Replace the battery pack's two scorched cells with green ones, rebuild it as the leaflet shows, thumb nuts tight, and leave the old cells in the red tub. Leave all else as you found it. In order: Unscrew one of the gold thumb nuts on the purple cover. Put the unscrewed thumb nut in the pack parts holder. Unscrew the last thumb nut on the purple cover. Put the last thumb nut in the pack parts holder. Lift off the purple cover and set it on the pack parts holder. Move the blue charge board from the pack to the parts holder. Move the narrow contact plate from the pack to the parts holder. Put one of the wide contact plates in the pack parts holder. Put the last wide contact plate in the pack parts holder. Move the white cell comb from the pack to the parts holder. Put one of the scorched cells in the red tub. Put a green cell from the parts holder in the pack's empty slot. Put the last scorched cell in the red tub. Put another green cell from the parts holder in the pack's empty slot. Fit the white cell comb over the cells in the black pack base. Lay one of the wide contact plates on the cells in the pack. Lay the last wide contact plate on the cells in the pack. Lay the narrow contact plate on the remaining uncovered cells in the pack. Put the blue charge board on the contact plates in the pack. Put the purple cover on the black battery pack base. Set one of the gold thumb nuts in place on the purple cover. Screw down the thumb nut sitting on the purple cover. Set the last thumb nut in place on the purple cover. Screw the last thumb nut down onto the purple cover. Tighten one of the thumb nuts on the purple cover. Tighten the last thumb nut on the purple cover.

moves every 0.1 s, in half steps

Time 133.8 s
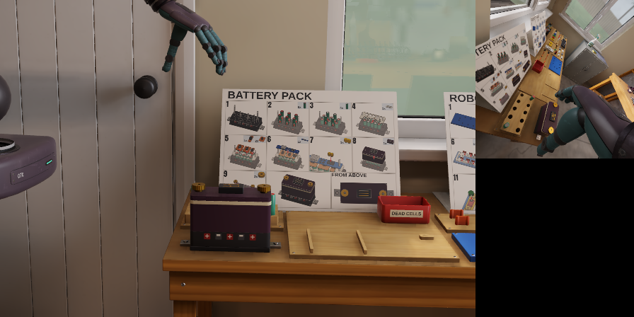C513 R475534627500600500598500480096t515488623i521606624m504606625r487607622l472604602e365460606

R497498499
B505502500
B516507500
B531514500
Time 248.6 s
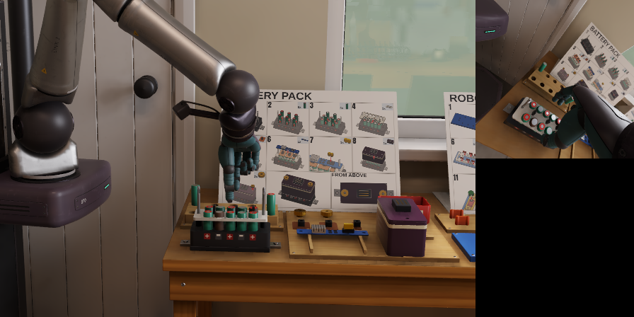C513 R495590595500600500504500600071t515504624i523590626m506590625r490540566l479539560e427487579

R497552499
R497564499
R497560499
R498538501
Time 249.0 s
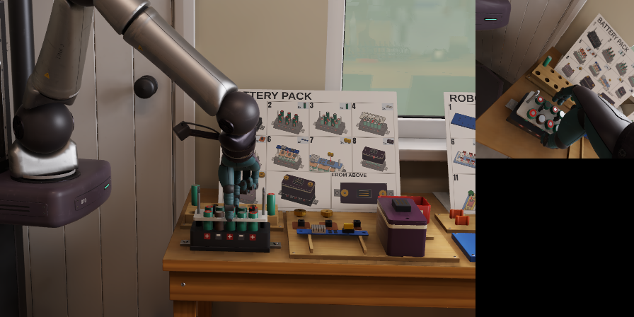C513 R495600595500600500504500600071t515504624i523590626m506590625r490540566l479539560e432490575

hold
hold
hold
Rt500507500i500497499m500495500
hold
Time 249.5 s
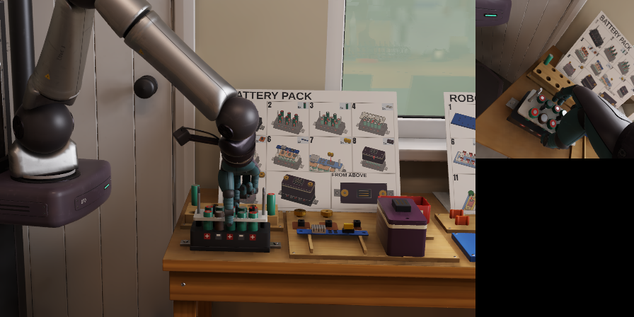C513 R495602595500600500504500600068t515505624i523589626m506589625r490540566l479539560e432491574

Rt500506500i500496500m500495500
Rt500505500i500494500m500495500
Rt500504500m500495500
Rt499500500i500495500m500499500
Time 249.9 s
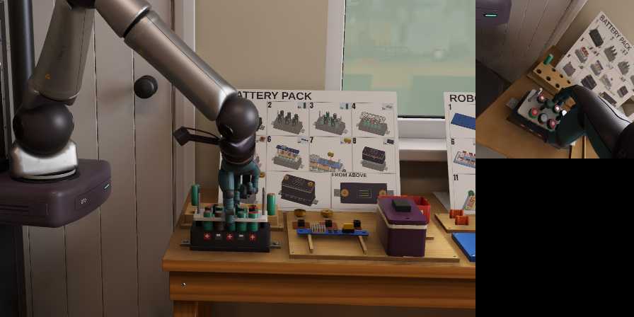C513 R495602595500600500504500600057t515511624i523583625m506583626r490540566l479539560e432491574

Rt500505500i500498500m500498499
Rt501516499i500494500m500494499r500500498l500501498
Rt502526496i499489499m500489498r500500497l501500497
Rt502527495i499488499m500488498r500500497l501501497
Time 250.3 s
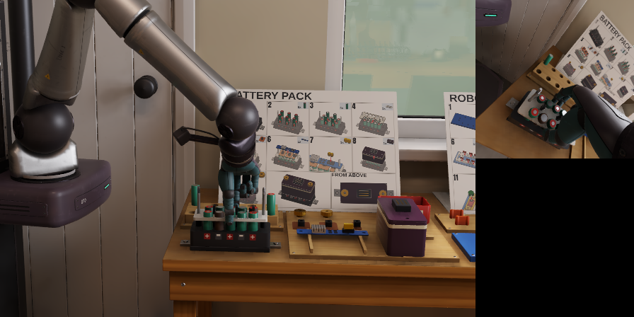C513 R495602595500600500504500600054t515514624i523582625m506582625r490540564l479539557e432491574

R500496500t502527495i499486498m500486497r500500497l501501497
R498482501r500500497
R498466501r500500497l500500498
R497452499r500500497l500500498
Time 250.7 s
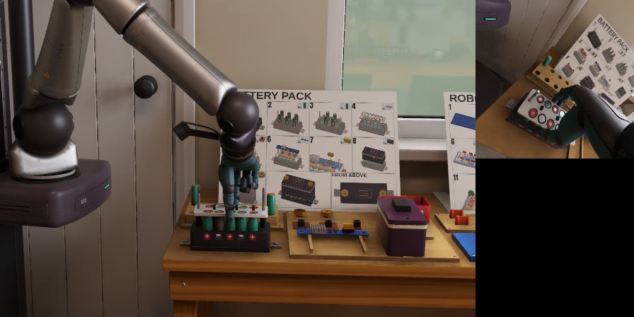C513 R495598595500600500504500600053t516513624i524582625m507582625r490540560l479540554e431490575

R497448499
R499446498r500501498l500501498
R500446500
R498444501
